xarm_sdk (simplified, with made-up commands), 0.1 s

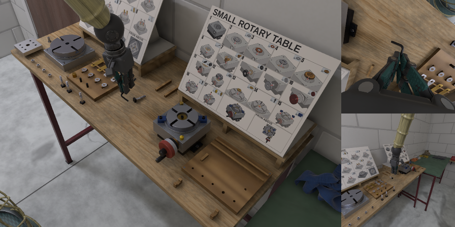R 705 -299 953, 13 -4 -99, -18 98 -6, 5. Base. Camera 181 -946 1650, 53 45 -71, 65 -76 0
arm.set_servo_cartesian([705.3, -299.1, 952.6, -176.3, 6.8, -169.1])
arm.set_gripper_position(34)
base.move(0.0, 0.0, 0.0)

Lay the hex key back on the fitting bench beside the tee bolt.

arm.set_servo_cartesian([716.0, -282.4, 947.3, -178.1, 4.9, -178.8])
arm.set_gripper_position(0)
base.move(0.0, 0.1, 0.0)
